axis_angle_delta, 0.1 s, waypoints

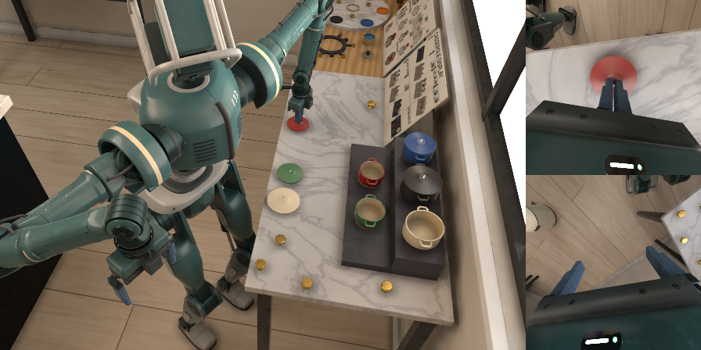R 275 -381 379, 0 0 -100, 0 100 0, 110. L 17 526 32, 0 0 -100, -15 99 0, 5. Base. Camera 737 -598 1216, -41 52 -75, 78 63 1

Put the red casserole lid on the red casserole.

right position: 0.0 0.0 0.0
left position: 0.3 0.0 1.2; rotation: 0.92 0.18 0.35 0.1; gripper: 0.0
base: 0.0 0.0 0.0
